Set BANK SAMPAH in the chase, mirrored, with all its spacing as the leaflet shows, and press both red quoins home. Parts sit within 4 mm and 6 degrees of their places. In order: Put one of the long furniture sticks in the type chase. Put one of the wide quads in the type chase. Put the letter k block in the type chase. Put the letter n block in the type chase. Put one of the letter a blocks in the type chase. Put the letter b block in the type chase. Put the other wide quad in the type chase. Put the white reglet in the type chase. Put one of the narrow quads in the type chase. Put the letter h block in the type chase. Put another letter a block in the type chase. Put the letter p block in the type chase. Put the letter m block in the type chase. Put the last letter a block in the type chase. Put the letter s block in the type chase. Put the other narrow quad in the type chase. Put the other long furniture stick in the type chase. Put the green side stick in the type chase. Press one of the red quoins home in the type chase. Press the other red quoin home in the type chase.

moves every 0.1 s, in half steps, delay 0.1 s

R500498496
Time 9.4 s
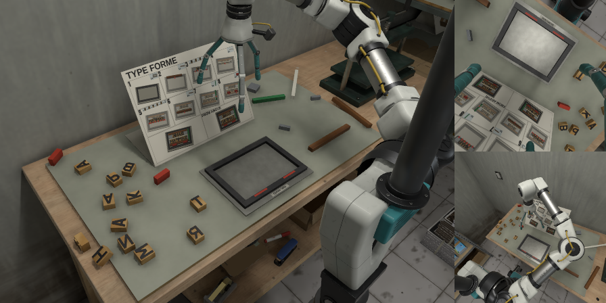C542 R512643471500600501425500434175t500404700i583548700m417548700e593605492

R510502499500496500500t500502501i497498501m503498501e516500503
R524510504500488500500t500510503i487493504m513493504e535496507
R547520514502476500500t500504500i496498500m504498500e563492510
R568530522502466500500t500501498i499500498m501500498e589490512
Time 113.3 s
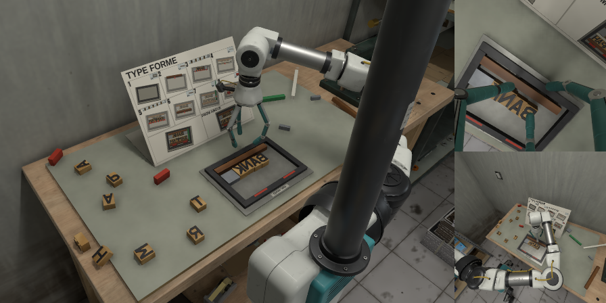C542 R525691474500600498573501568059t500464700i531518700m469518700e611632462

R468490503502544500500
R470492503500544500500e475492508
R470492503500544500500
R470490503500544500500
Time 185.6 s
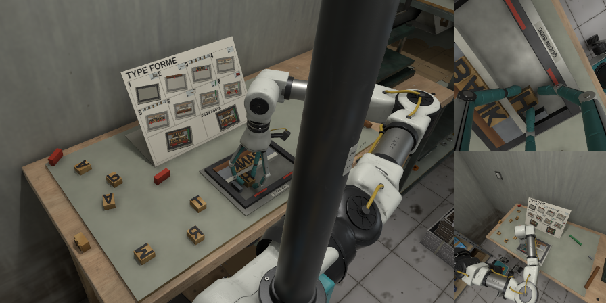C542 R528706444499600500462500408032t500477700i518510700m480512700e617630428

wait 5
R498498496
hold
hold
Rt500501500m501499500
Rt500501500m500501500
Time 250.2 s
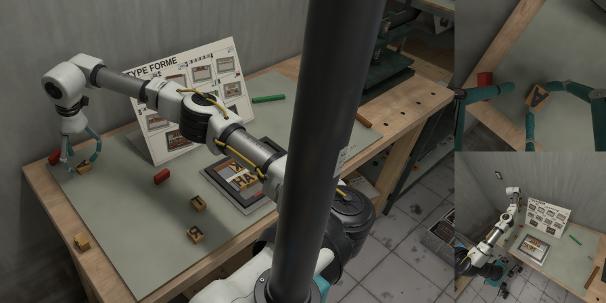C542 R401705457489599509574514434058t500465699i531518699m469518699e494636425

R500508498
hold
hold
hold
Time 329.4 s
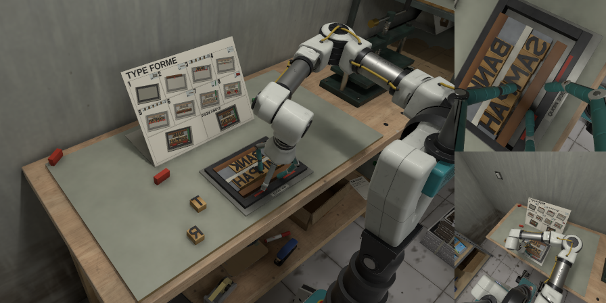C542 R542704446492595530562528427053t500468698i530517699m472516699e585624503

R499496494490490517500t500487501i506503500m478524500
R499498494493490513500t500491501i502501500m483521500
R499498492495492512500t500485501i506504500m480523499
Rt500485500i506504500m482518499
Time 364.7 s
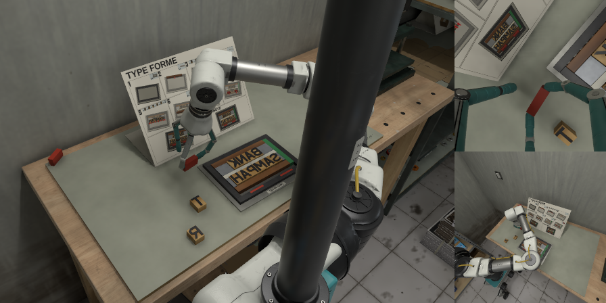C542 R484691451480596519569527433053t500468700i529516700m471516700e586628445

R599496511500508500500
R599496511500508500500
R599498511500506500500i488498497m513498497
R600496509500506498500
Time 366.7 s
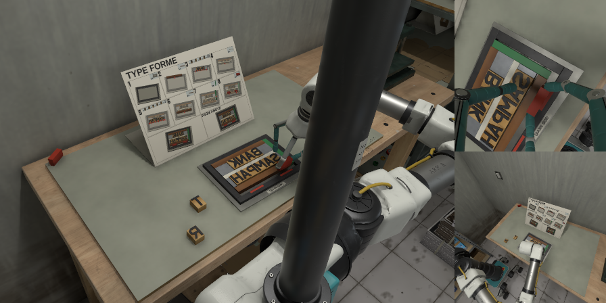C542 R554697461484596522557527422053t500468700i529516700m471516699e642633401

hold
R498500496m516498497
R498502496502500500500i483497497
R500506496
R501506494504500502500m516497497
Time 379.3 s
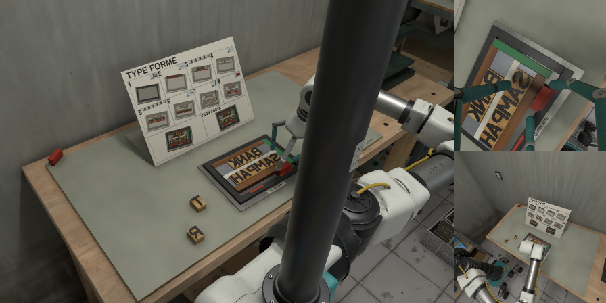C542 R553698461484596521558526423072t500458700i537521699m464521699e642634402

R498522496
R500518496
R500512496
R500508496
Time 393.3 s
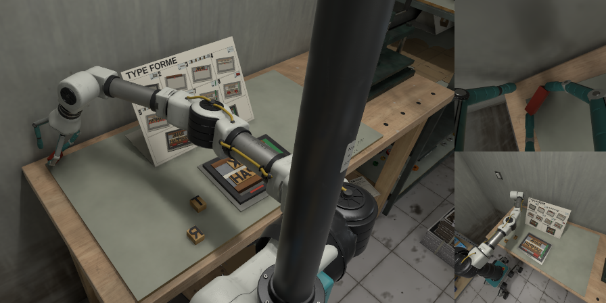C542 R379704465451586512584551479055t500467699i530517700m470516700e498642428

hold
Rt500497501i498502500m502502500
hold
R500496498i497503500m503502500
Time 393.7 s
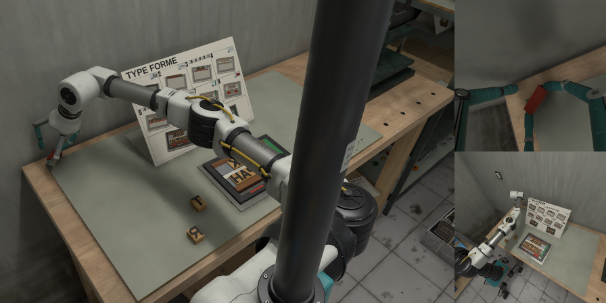C542 R379704465451586512584551479051t500471699i530515699m470515699e498642428

hold
Rm504500500
R500498496i496499500m505500500
hold
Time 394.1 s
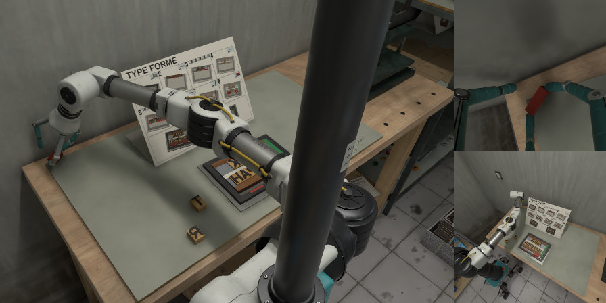C542 R378704465451586512584551479055t500468700i530518700m470517700e498642428

Ri495499499m506499499
Ri495498499
Rm506498499
Ri494498499m506498499
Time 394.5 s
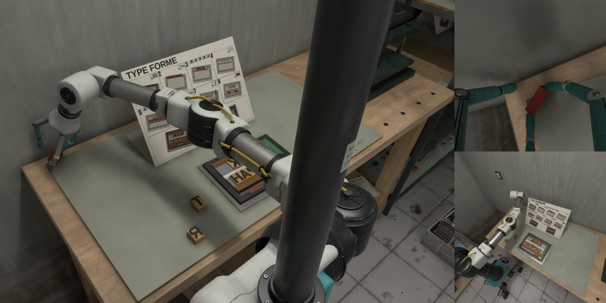C542 R378704465451586512584551479054t500468700i530517700m470517700e498642428

Rm507498499
Ri493499499
hold
R500496496i492498498m507498498
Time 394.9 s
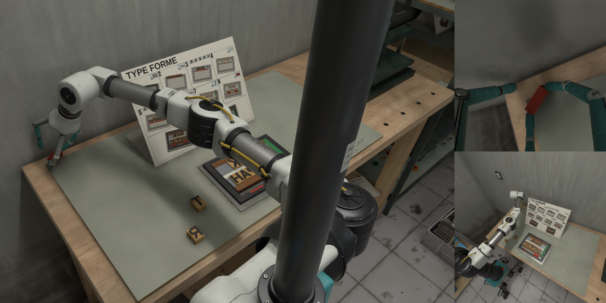C542 R378704465451586512584551479054t500468700i530517700m471517700e498642428

R502492496m508498498
R502488496
R502486496i492499499
R502486496m509499499
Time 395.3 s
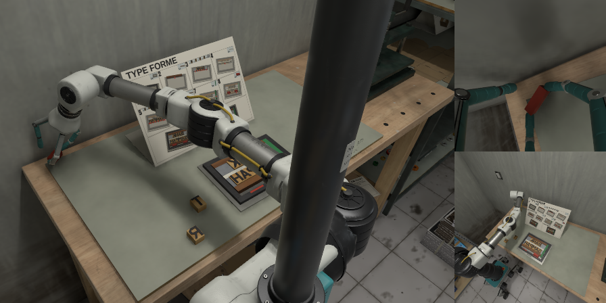C542 R379704465451586512584551479053t500468700i530516699m471516700e498642428

R503486494i491499499
R505482494
R513474489i490498498m509498498
R521462486
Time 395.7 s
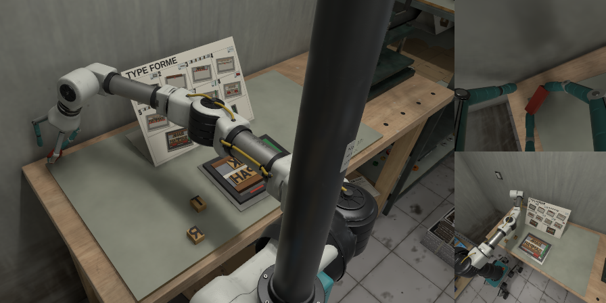C542 R379702465451586512584551479053t500468700i530516700m471516700e499641428

R536446477i490498498m510498498
R551438471
R568446462i489498498
R582464458
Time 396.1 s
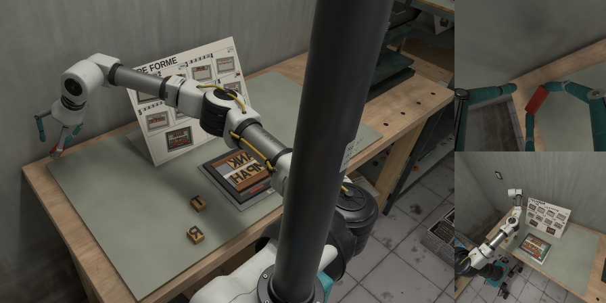C542 R385693462450586512583551479053t500468700i529516700m471516700e506637434

R591480452m511499498
R595490451i488498498e596492543
R595496451
R595498453
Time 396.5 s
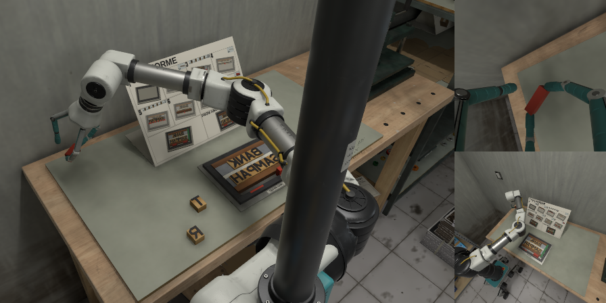C542 R400690454450586513583551479053t500468700i529516700m471516700e522635442

R595498453m512498498
R595498455i487498498
R593498454
R592498456
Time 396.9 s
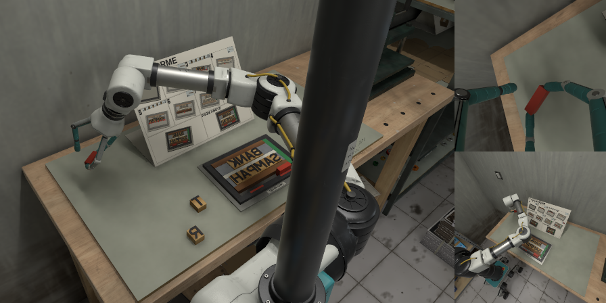C542 R416690447450586512583551479053t500468700i529516700m471516700e537634447

R592496456
R594496459500502498500i487498497m513498497
R598496461i486498497
R598496465500506498500e588492502
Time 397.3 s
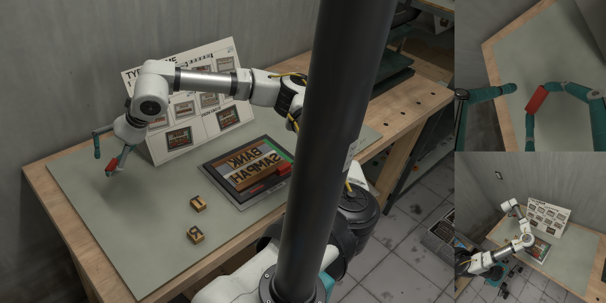C542 R431690441450586513583551479053t500468700i529516700m471516700e552634449

R599496469498508498500
R599496473498510498500m514498497
R601498475498510498500i486498497
R602496479498512500500
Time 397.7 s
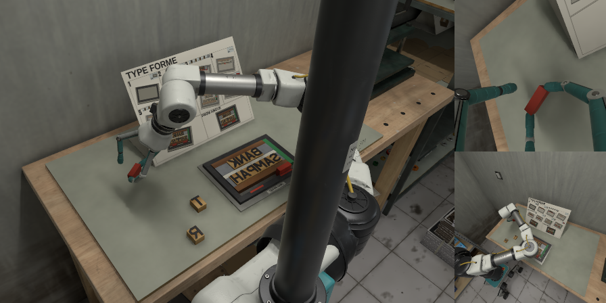C542 R448690436451586515582551475053t500468700i529516700m471516699e566633449

R602496483500514500500i485498497
R602496487500518498500m515498498
R599496491500520498500
R599496495498522498500
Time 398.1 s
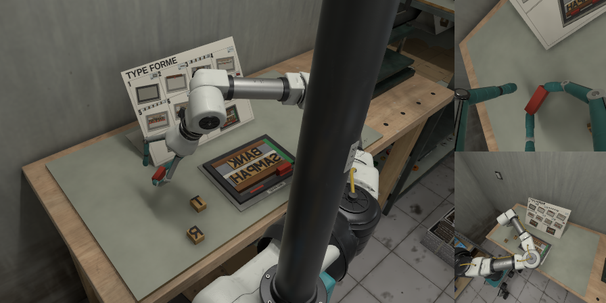C542 R465689434452586519580551468053t500468700i529516700m471516700e582633447

R600496501498522498500
R602498504498524498500i484498497m516498497e602494457
R602500508500524498500
R602498508500526500500
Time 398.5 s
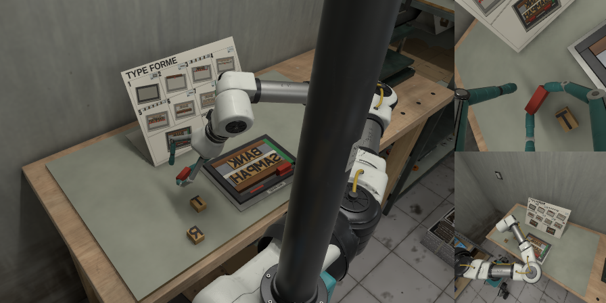C542 R482689435456586524575551457053t500468700i529516700m471516700e597633441

R602500508500526500500m516498496
R600498509500526498500
R600496509498526498500m517497496e595506433
R598496507498526498500
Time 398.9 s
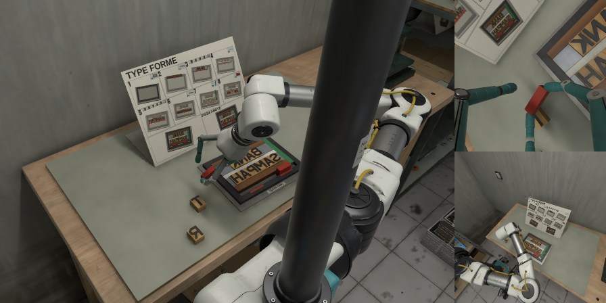C542 R499689437460586531568551447053t500468700i529516700m471516700e613631432

R600498507498526500500i483498496e594510418
R600498507500526500500
R600500507500524500500e589508404
R594506507500522498500
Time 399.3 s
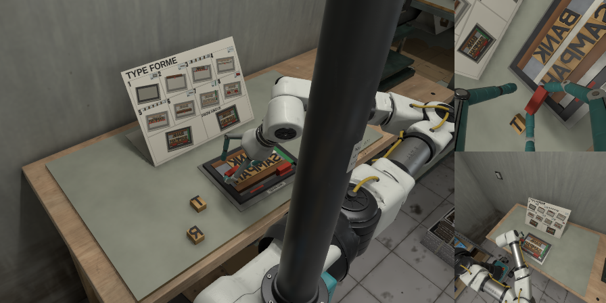C542 R516690440465586536559550437053t500468700i529516699m471516700e628633420

R576522505500518498500m518497496
R554536505i482498496
R534540503
R520534502500502500500
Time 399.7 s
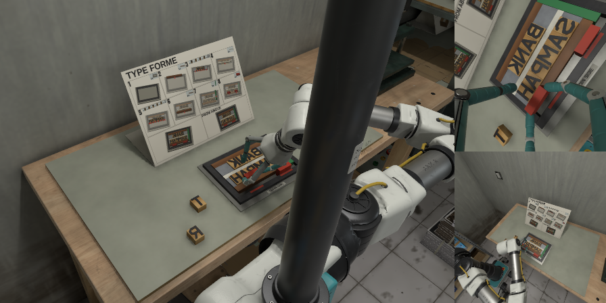C542 R529694441468587539553550432053t500468700i529516699m471516700e638633407

R510520499
Ri482497496
Rm519497496
R498498496
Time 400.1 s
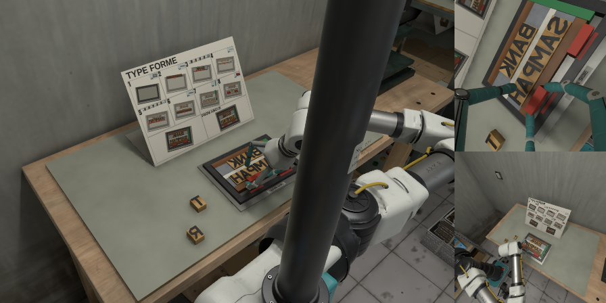C542 R531697442469587539552550431053t500468700i529516699m471516700e641633403

hold
Ri481497496
hold
hold
R496498498m520497496
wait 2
Ri480497496
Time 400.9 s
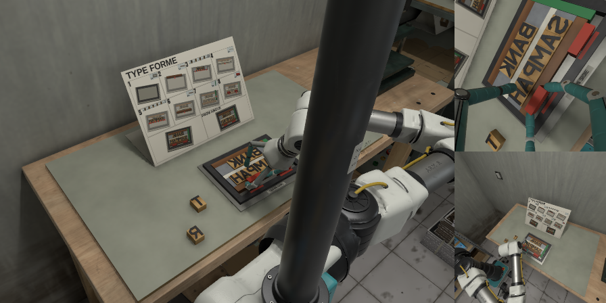C542 R530698442469587539553550431053t500468700i529516699m471516700e641633404

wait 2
R498498496
R498502496m521497495
R501506494502502498500
R501508494
R501510494
R500510496i479497496
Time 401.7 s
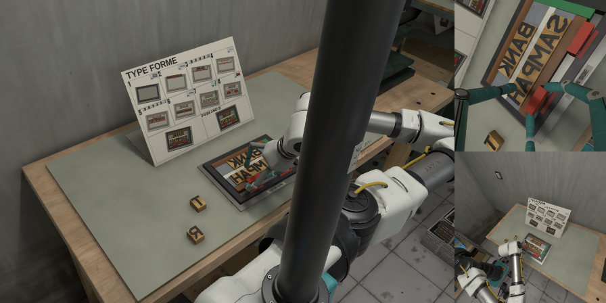C542 R530699442469587540552550431053t500468700i529516700m471516699e640633404

R498512496
R498512496
R498510496m521496495
R498508496
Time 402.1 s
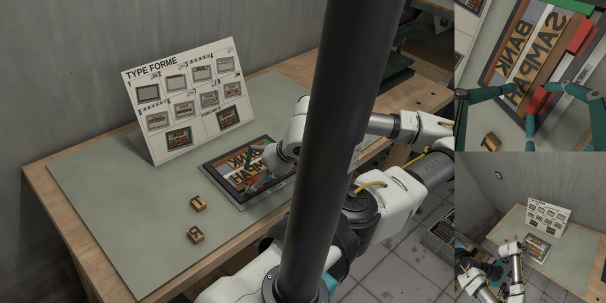C542 R530701441470586540552550431053t500468700i529516700m472516699e640633405

R498506496i478496495m522496495
R498504498
hold
hold
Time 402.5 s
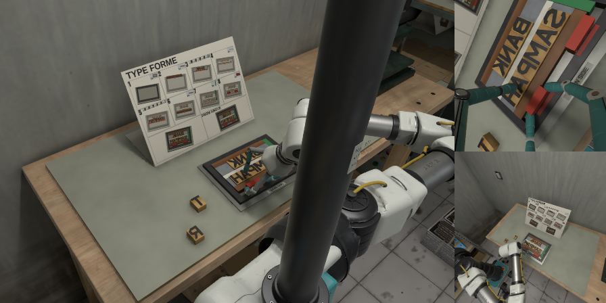C542 R530703441470587540552550431053t500468700i529516700m472516699e640633405

R500498498
hold
Ri477496495
R500500498
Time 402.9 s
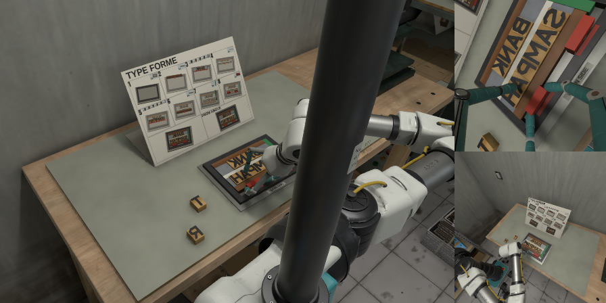C542 R531703441470587540552550431052t500468700i529516700m472516699e640633405

hold
hold
hold
Rt500496500i481499495m519498496
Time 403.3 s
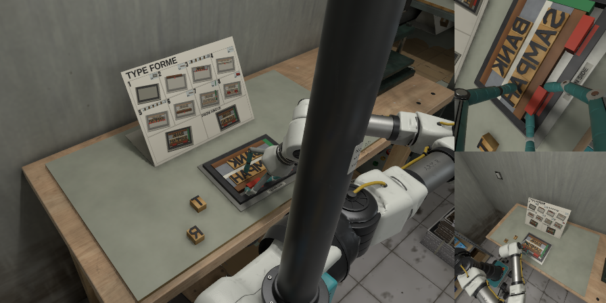C542 R531703441470586540552550431052t500468700i528516700m471516699e640633404

R498496500i482499495m518499496
Rt500497500i482500495
Ri483500496m517499496
hold
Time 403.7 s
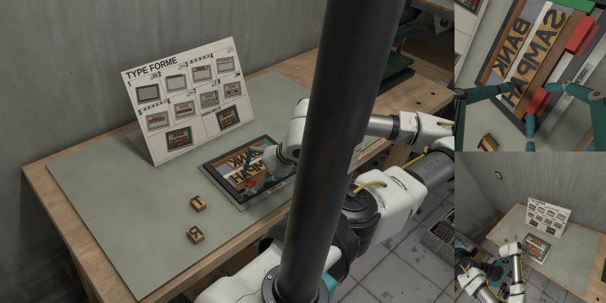C542 R531703441470587540552550431056t500464699i528518699m471518699e640633405

Ri484499497m517498497
Rt500495500i489501497m512501497
Ri491502498m510502498
R498496498t500496500i492502498m509502498
Ri493502498m508501498
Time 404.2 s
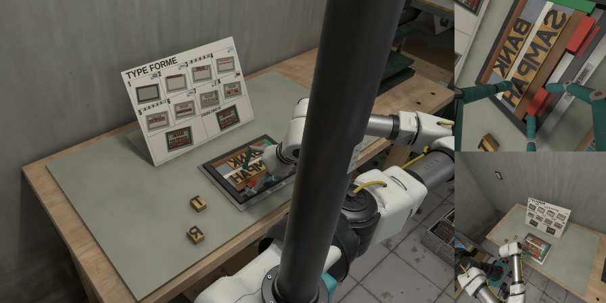C542 R530702442470586540552550431061t500460699i529519699m471519699e640633405

Ri494502499m507501499
Ri495501499m505501499
Ri497501500m504501499
Ri498501500m503500499
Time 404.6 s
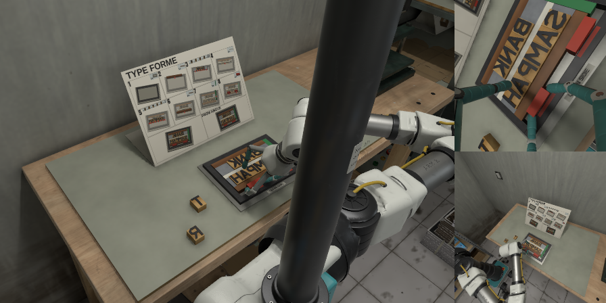C542 R530702442470586540552550431063t500459699i529520698m470521699e640633405

Ri499501500m502500500
Ri500501500m501500500
R500496496i501501500m500501500
R500492496i502501500m499500500
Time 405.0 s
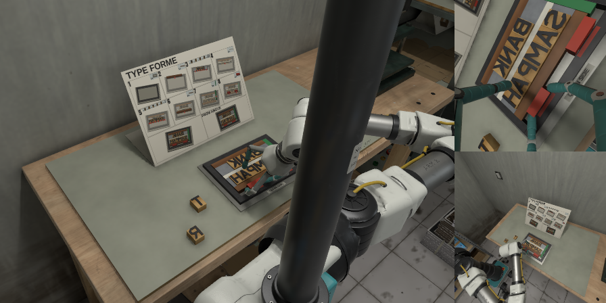C542 R530702442470586540552550431064t500459699i531521699m470521699e640633405

R500486496i502500501m498500501
R500478498i503499501m496500501
R500472498t500503500i499497501m501497501
R498474500491500493500t500505500i497496500
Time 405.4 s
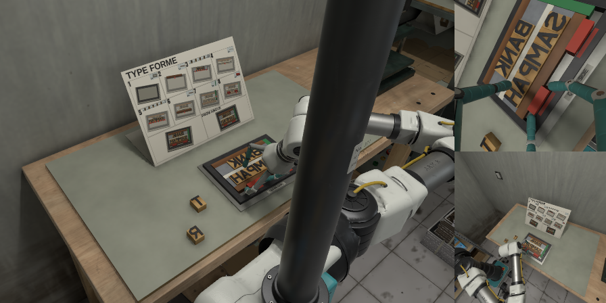C542 R531700442470586540552550431067t500459699i534521700m467521700e640633404

R498480500481500486500t500507500i495496500m504497500
R494486499472500479500i496497500m505497500
R494492499468500477500t500507500i494497500m507496500
R494494499468500475500t500510500i490495500m510494500
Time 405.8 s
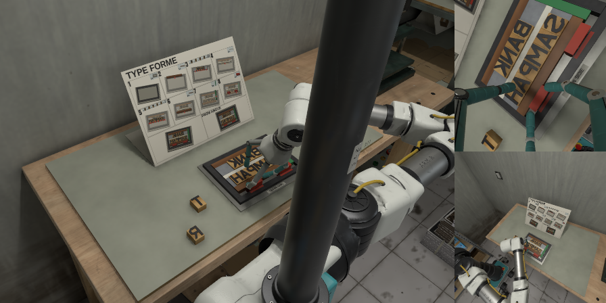C542 R531698441476592530556538426053t500466700i528516700m472516700e637633410

R496496500468500475500t500512500i494497500m506496500
R494496499468500475500t500512500i492495500m507495500
R494498499468500477500t500511500i494496500m507496500
R494500499474500479500t500510500i490494500m510494500
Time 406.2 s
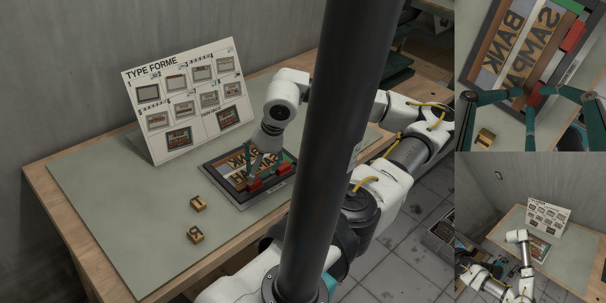C542 R531698441490599512559516421027t500482700i518511700m482510700e627633421

R496502498479500484500t500505500i495497500m505497500
R498504496487500489500t500505500i495497500m505497500
R500506496t500505500i495497500m505497500
Rt500505500m505497500
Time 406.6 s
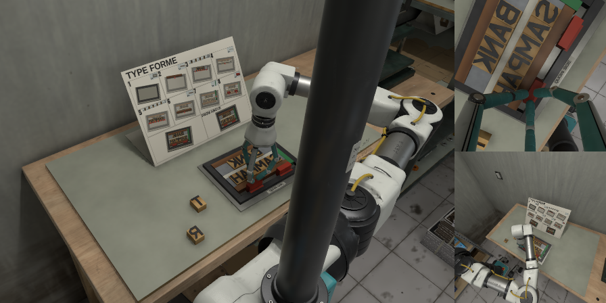C542 R531698440499600500560501420008t500491700i510506700m491505700e619634428

Rt500505500i495497500m505497500
Ri495497500m505497500
Rt500504498i495497498m505497497
Rt500515493i482489491m519489490
Rt500527487i468482481m533481481
Rt500535482i459476473m542475473
